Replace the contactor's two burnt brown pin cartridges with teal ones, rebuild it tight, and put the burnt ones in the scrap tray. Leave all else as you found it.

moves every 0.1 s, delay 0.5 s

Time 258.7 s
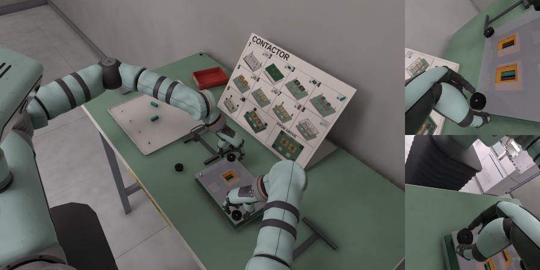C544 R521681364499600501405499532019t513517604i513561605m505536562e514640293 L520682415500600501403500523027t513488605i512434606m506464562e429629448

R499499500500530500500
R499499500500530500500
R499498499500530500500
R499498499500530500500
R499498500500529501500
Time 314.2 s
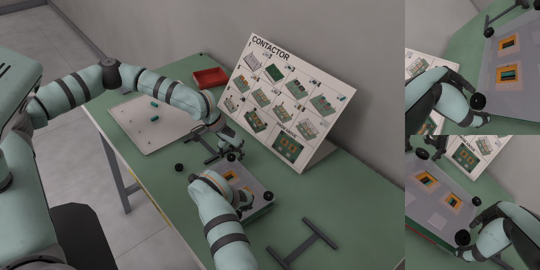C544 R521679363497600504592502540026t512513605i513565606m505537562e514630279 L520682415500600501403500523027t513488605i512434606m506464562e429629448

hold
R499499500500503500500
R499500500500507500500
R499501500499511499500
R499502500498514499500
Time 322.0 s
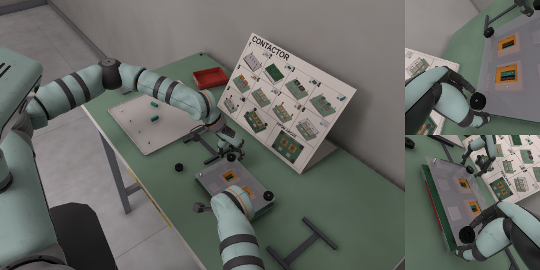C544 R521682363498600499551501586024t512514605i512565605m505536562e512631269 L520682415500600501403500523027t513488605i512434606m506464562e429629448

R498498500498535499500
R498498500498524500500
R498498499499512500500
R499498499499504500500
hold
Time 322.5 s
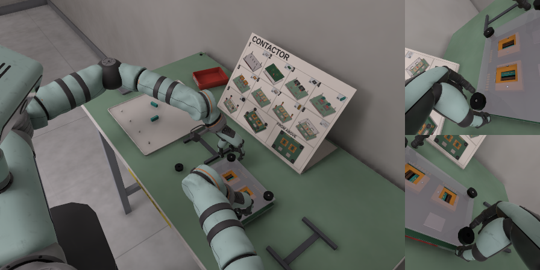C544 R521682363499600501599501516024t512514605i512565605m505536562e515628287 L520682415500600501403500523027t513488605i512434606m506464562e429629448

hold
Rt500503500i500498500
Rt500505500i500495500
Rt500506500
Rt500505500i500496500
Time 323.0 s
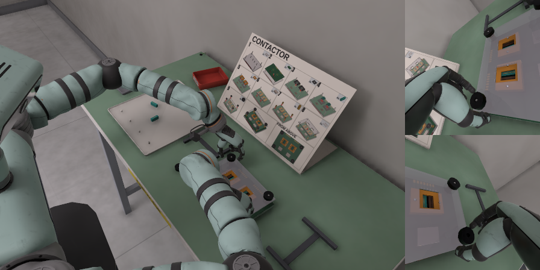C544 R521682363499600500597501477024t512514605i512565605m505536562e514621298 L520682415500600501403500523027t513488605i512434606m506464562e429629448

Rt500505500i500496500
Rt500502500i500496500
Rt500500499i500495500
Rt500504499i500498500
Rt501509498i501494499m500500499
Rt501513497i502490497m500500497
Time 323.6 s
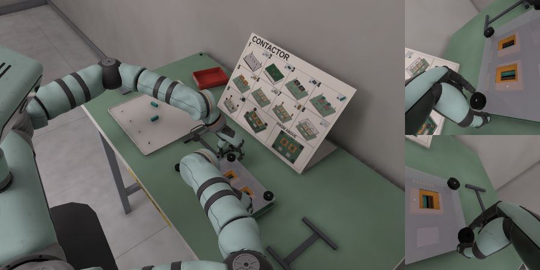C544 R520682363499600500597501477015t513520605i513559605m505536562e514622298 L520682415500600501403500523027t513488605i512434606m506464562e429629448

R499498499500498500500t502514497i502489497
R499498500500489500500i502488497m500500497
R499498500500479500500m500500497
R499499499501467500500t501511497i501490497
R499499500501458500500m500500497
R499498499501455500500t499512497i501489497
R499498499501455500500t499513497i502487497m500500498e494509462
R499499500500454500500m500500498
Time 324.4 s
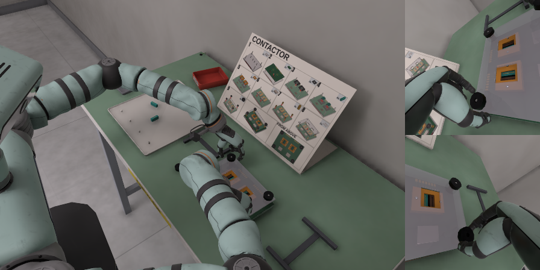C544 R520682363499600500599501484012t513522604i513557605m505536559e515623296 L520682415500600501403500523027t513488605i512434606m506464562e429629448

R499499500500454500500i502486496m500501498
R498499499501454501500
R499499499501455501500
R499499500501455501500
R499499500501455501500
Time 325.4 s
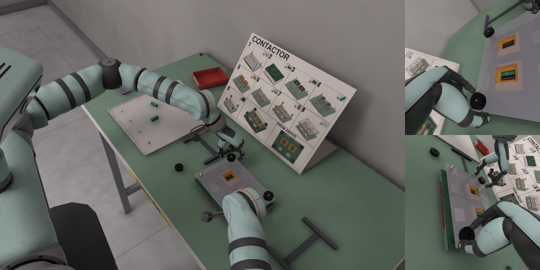C544 R521682363500600498510502599011t513524604i512558605m505538553e511633268 L520682415500600501403500523027t513488605i512434606m506464562e429629448

R498498500500476500500
R498498500499488500500
R498498500499496499500
Rt500511497i502488497
Rt501513496i503487496
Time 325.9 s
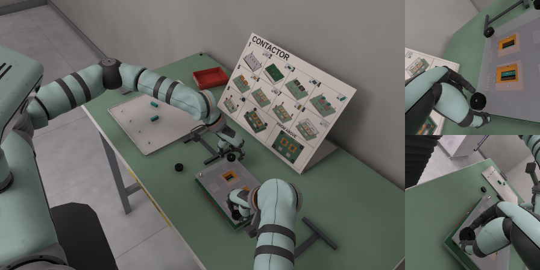C544 R521682364500600500431500572011t512524605i512558605m505538553e514639280 L520682415500600501403500523027t513488605i512434606m506464562e429629448

Rt501510497i502490497
Rt500503499i500497499
Rt500499500i499501500
Rt500499500i500502500
Rt500499500i500502500
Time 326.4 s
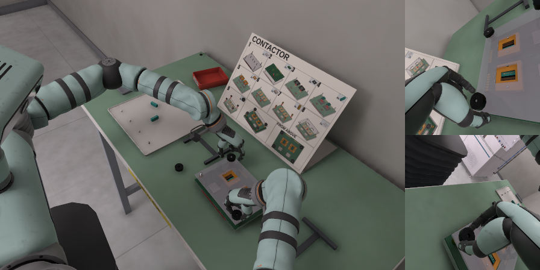C544 R521681364500600499416500554011t512523605i512557605m505538553e514639286 L520682415500600501403500523027t513488605i512434606m506464562e429629448

Rt500498500i500502500
Rt501493500i500505500m500500501
Rt501493500i500505500m500499505
Rm500499506
R499499499t500498500m500499506
R499499499500502500500m500500505
R499498500500511500500
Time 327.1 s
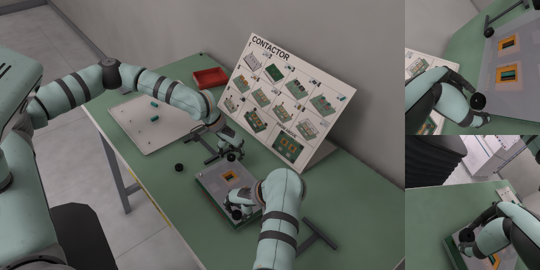C544 R521681364500600499416501555016t512520605i512560605m505538553e514639286 L520682415500600501403500523027t513488605i512434606m506464562e429629448

R498498499500522500500
R498499499500533500500
R499499500500541500500
R499498500501544500500
R499498499501545500500
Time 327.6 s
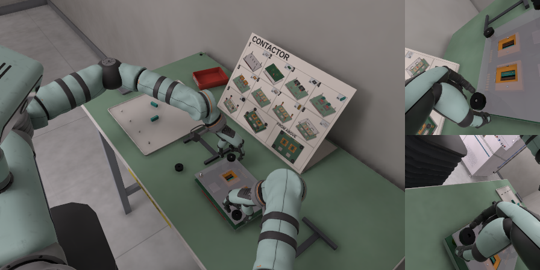C544 R521682364500600499417501556024t513514605i512564605m505536560e514639286 L520682415500600501403500523027t513488605i512434606m506464562e429629448

R499499499500546500500
R498498500500546499500
R498498500500545499500
R498498501500545500500
R499498501501545499500
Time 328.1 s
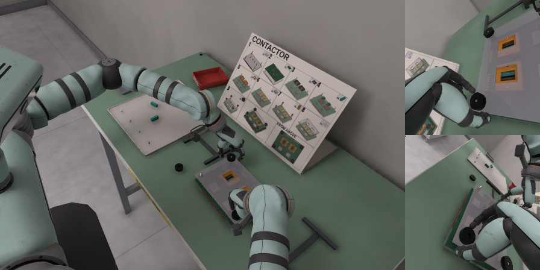C544 R521682364500600499467501595024t513514605i512565605m505536562e512636272 L520682415500600501403500523027t513488605i512434606m506464562e429629448

R499498501500545499500
R499498501500546499500
R499498501499546499500
R499498500499546499500
R499498500498544499500
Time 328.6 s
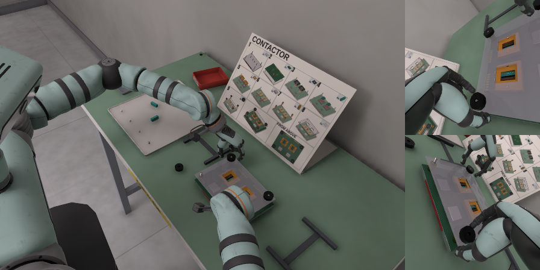C544 R521682363498600499559502581024t513514605i512565605m505536562e512630271 L520682415500600501403500523027t513488605i512434606m506464562e429629448

R499498500498535499500
R499497500499524499500
R498497500499512500500
hold
hold
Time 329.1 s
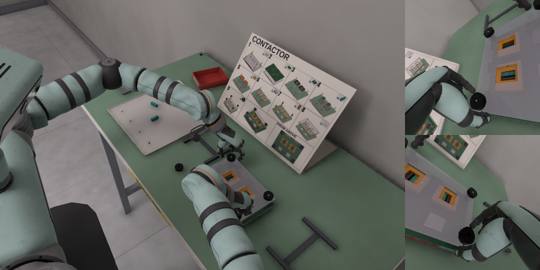C544 R521682363499600502599501516024t513514605i512565605m505536562e515627287 L520682415500600501403500523027t513488605i512434606m506464562e429629448

Rt500503500i500498501
Rt500506500i500496501
Ri500495500
Rt500505500i500493500
Rt500505500i500493500
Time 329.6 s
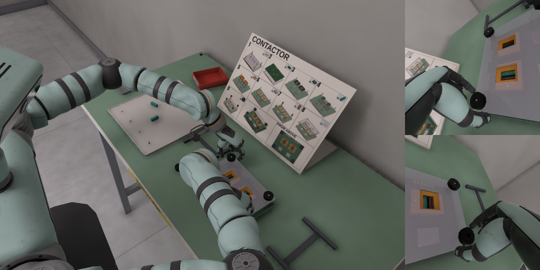C544 R520681364500600501597501477024t513514605i512565605m505536562e514621298 L520682415500600501403500523027t513488605i512434606m506464562e429629448

Rt500505500i500494500
Rt500505500i500499500
Rt500504499i501494499
Rt501508498i502488497m500500498
Rt501513496i503483495m500500497
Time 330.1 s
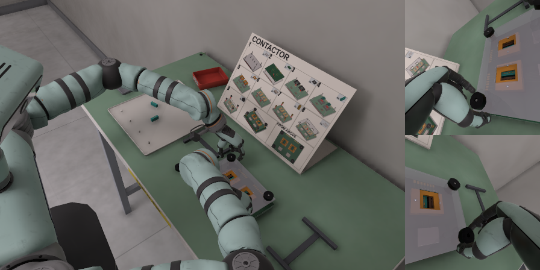C544 R520681364500600500597501477015t513520605i512559606m506536562e514621298 L520682415500600501403500523027t513488605i512434606m506464562e429629448

R499499499500499500500t501513496
R499499499500490500500t500515496i502483495m500500497
R499499500500478500500i502484495
R499499500500467500500m500500497
R498499499501459500500
R498499499501455500500
R499499499500454500500t501514496m500500498e494510462
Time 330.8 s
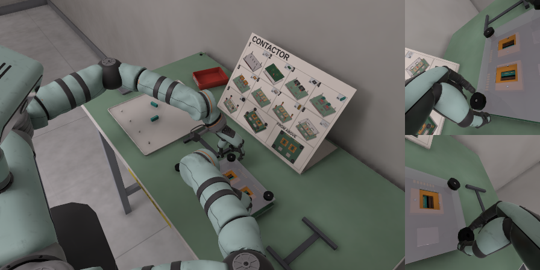C544 R520681363499600500598501478011t513522605i513556606m506537560e514621298 L520682415500600501403500523027t513488605i512434606m506464562e429629448

R498499499500454500500
R498499499501454500500
R499499499501454501500t501514496m500501498
R499499499501455501500
R499499499501455501500
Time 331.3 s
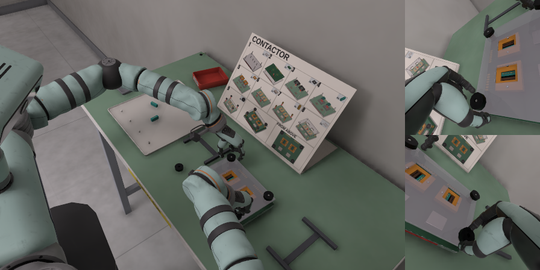C544 R521682363499600499587501549011t513523605i513556606m506537556e514630277 L520682415500600501403500523027t513488605i512434606m506464562e429629448

R498499500501454501500
R498499500500454501500
R499499499500455501500
R499499499500455501500
R498499499500456500500
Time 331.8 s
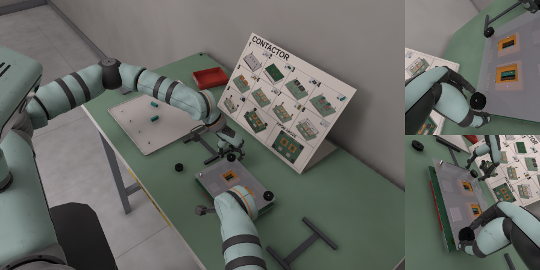C544 R521681363500600499527501596011t513523604i513557606m506537553e511631268 L520682415500600501403500523027t513488605i512434606m506464562e429629448

R498499500500465500500
R499499500500476500500t503513496
R499499500500488500500
hold
hold
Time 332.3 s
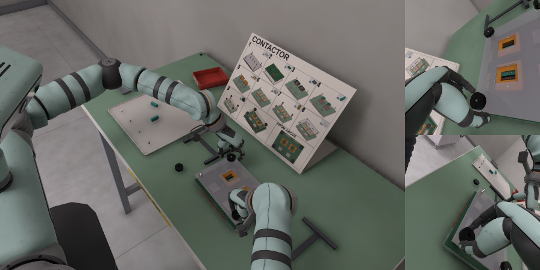C544 R521681364500600499437500578011t512524604i513557606m506538553e513638280 L520682415500600501403500523027t513488605i512434606m506464562e429629448

R499498499499500499500
hold
R499499499500500500500
hold
R498498499
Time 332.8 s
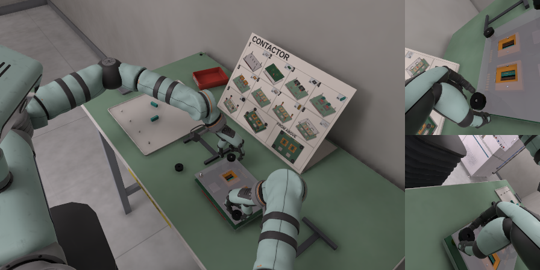C544 R521681364499600500417500555011t512523604i513556606m506538553e514639286 L520682415500600501403500523027t513488605i512434606m506464562e429629448

hold
R499497499
R499495499
R498495499
R498495500
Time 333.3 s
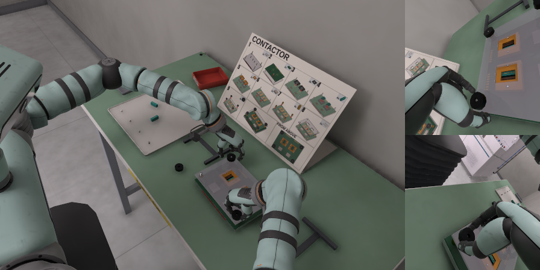C544 R521681364500600499416500555011t512523604i513556606m506538553e514638286 L520682415500600501403500523027t513488605i512434606m506464562e429629448

R499495500
R498495499
R498496499
R499496500
hold
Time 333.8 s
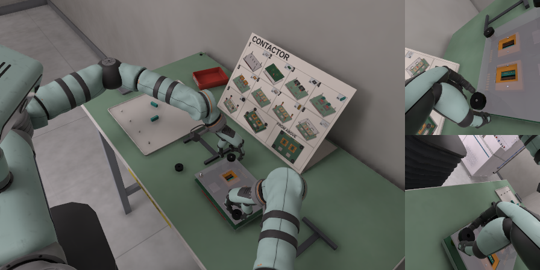C544 R521680364500600499417500555011t512523604i513556606m506538553e514638286 L520682415500600501403500523027t513488605i512434606m506464562e429629448

R499497500
hold
hold
hold
R498497499500503500500
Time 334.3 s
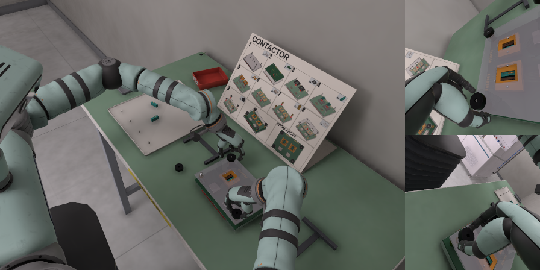C544 R521679364500600499417500555011t513523604i513556606m506538553e514637286 L520682415500600501403500523027t513488605i512434606m506464562e429629448

R498494499500507500500
R499492499500511500500
R500492498500514500500
R500494493500516500500
R500497488500516500500
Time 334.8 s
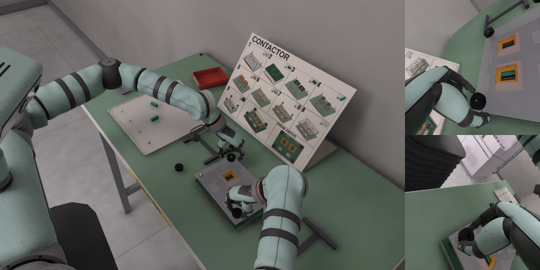C544 R521678364500600499417500556011t513523604i513556606m506538553e514637286 L520682415500600501403500523027t513488605i512434606m506464562e429629448

R500499486500516500500
R500500485500517500500t503514496
R500501485500517500500
R501501485500517500500
R501500485500517500500
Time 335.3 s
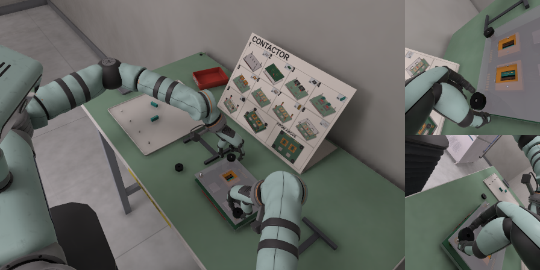C544 R521676361500600499433500574011t513523604i513556606m506538553e514635279 L520682415500600501403500523027t513488605i512434606m506464562e429629448

R501500486500516500500
R501501486500516500500
R501501485500517500500
R501500485500517500500t500515496
R500501485500517500500
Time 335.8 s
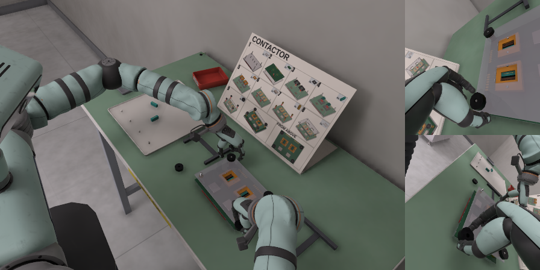C544 R522677353500600499461501592012t515522604i513555606m506538553e510633265 L520682415500600501403500523027t513488605i512434606m506464562e429629448

R500507487500516500500
R500513490500516500500
R499521495500514500500e498501496
R498526498500512500500
R498521500500509500500
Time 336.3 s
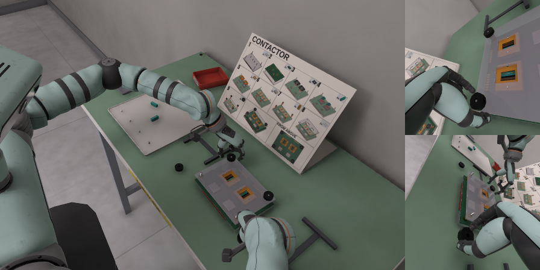C544 R524678344499600500496500600012t515522604i513555606m506538553e504627252 L520682415500600501403500523027t513488605i512434606m506464562e429629448

R499513501500506499500
R498506500
hold
hold
R499498501
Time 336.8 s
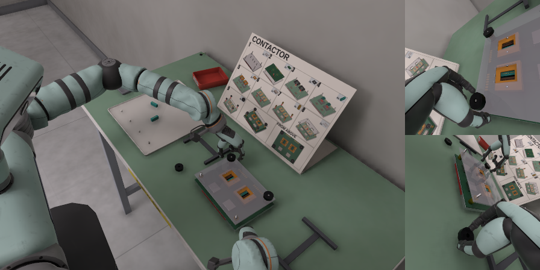C544 R524689341499600500519500598011t514522604i513555606m506538553e502628249 L520682415500600501403500523027t513488605i512434606m506464562e429630448

Rt499514496
hold
hold
R499499501
hold
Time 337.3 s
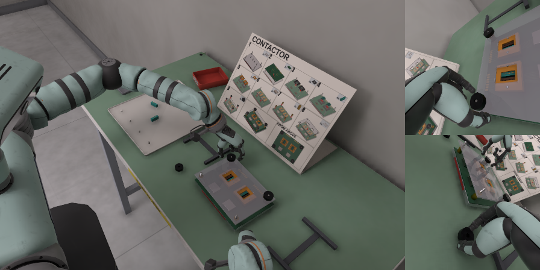C544 R524692341499600500523500597011t514522604i513555606m506538553e502630249 L520682415500600501403500523027t513488605i512434606m506464562e429629448

hold
hold
hold
R499499500
R499500500
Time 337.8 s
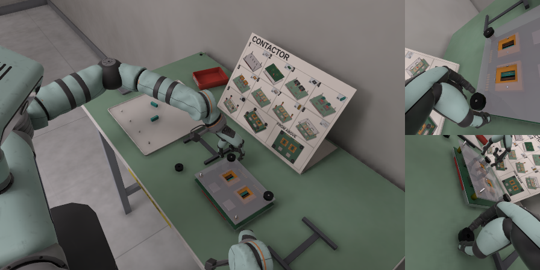C544 R524692341499600500523500597011t513523604i513555606m506538553e502630249 L520682415500600501403500523027t513488605i512434606m506464562e429629448

R498501500t502514496
R498501500
R498501500
R499501500
R499500500
hold
R499500500
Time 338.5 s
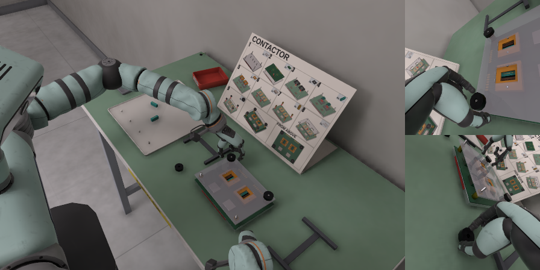C544 R524693341499600500523500597011t513522604i513555606m506538553e502630249 L520682415500600501403500523027t513488605i512434606m506464562e429629448

hold
R499498500
hold
hold
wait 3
Rt501507498i501492498
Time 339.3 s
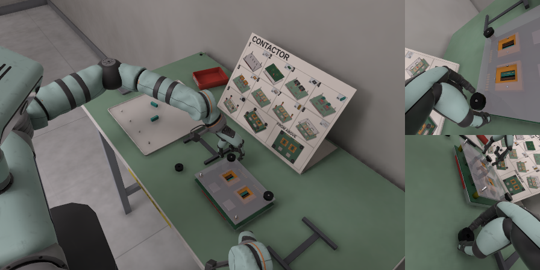C544 R524693341499600500523500597012t513522604i513555606m506538553e502630249 L520682415500600501403500523027t513488605i512434606m506464562e429629448

Rt500499500i500499500
Ri500501500
R498499500t500499500i500502500
Rt500499500i500502500
Rt500498500i500503500
Rt500492500i500508500m500499503
Rt500493500m500499506
Rm500499506
Rm500500505
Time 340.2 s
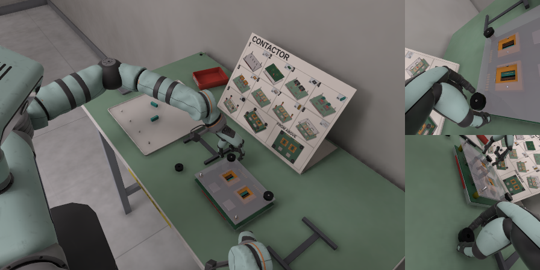C544 R524693341499600500523500597015t513520604i513558606m506538553e502630249 L520682415500600501403500523027t513488605i512434606m506464562e429629448

Rm500500504
hold
hold
hold
Lt500495500i500506500
hold
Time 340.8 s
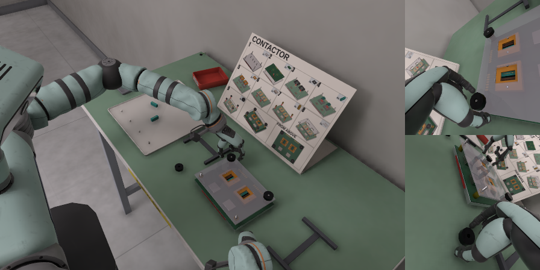C544 R524693341499600500523500597026t513513604i513566606m506536560e502630249 L520682415500600501403500523027t513488605i512434606m506464562e429629448

Lt500495500i500506500
Lt500495500i500506500
Lt500495500i500506500
Lt500495500i501502500
Lt500495500
Lt500497500
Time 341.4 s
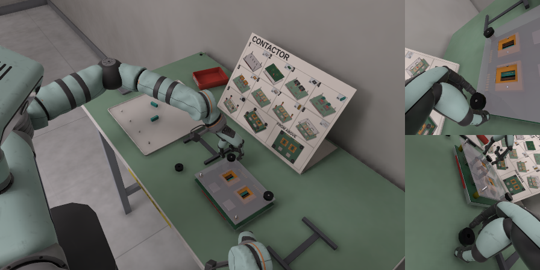C544 R524693341499600500523500597026t513513604i513566606m506536562e502630249 L520682415500600501403500523021t513485605i512439606m506464562e429629448

L498498500500498500500t500495498i500509498
L498499500500494500500t500490497i501515496m500500498
L499499500500492499500t501486496i502519495m500500497
L498498501500491499500t502486496
L497498502500493500500t502484495i503518494m500500497
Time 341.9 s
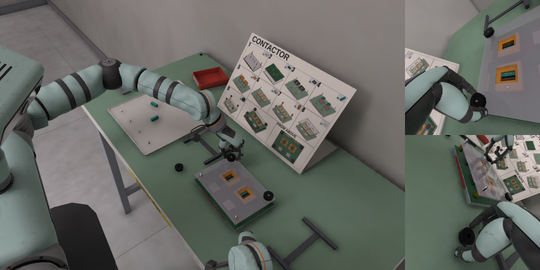C544 R524693341499600500523500597026t513513604i513566606m506536562e502630249 L520682415500600501403500523014t513479605i513441606m506464562e429629448

hold
L498499501500499500500t501485496m500500497
hold
hold
L498498501500494500500m500500498
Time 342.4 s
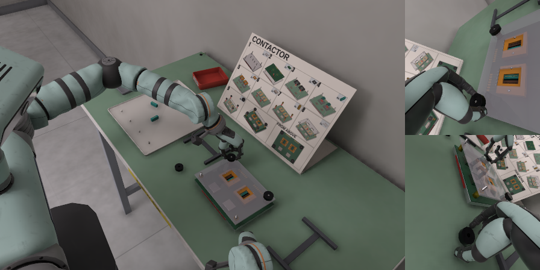C544 R524693341499600500523500597026t513513604i513566606m506536562e502630249 L520682414501600501401500511012t513478604i512443606m506463559e429628448

L498498501500488500500
L497498501500486500500
L497498501500487500500m500499498
L498498501500492500500
hold
hold
